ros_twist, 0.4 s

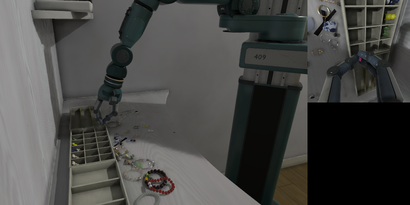R 366 -483 809, 18 -25 -95, 68 -67 30, 0, tips 0 -6 122, 10 6 123, -10 6 123. Camera 898 -28 1130, -84 -42 -35, -45 89 1

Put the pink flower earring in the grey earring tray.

twist: {linear: {x: 0.005, y: -0.002, z: -0.026}, angular: {x: 0.00, y: 0.00, z: 0.00}}
gripper: {position: 0.000}
thumb: {thumb_x: 0.000, thumb_y: 0.000, thumb_z: 0.000}
index: {index_x: 0.000, index_y: 0.000, index_z: 0.000}
middle: {middle_x: 0.000, middle_y: 0.000, middle_z: 0.000}
